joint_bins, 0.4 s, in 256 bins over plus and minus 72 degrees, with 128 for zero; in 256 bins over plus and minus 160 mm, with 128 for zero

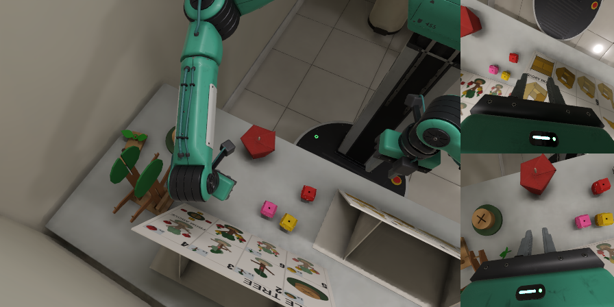R joints 61 38 -79 69 85 -102 28, 571 -317 124, -50 -2 -86, -5 100 0, 22. L joints 58 22 -82 122 -120 96 -67, 385 -2 222, 3 -8 -100, -30 95 -9, 42. Torso joints 787. Base. Camera 826 -123 888, -38 -25 -89, -56 83 1

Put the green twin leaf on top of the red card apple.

127 133 129 137 129 127 132 96 128 128 128 128 128 128 128 98 128 128 128 128
